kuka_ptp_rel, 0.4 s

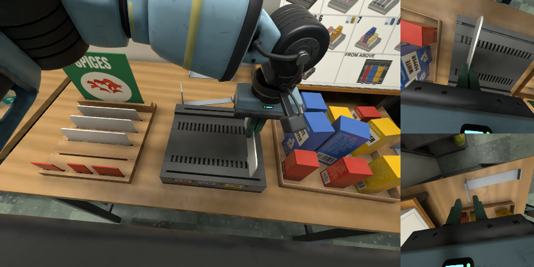R joints 130 71 -97 73 92 -95 93, 511 -578 952, 0 0 -100, -100 2 0, 26. L joints 137 -4 -103 84 -69 79 83, 441 -96 947, -1 1 -100, 1 100 1, 2. Torso joints 380. Base. Camera 196 6 1272, 58 5 -81, 8 -100 0

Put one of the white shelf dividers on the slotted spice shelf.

R: PTP_REL {A1 -0.03, A2 -0.03, A3 -0.01, A4 -0.08, A5 0.01, A6 0.02, A7 -0.05}
L: PTP_REL {A1 -0.83, A2 -0.37, A3 -0.61, A4 -0.16, A5 -0.69, A6 -0.71, A7 0.17}
L: GRIP(0.3)
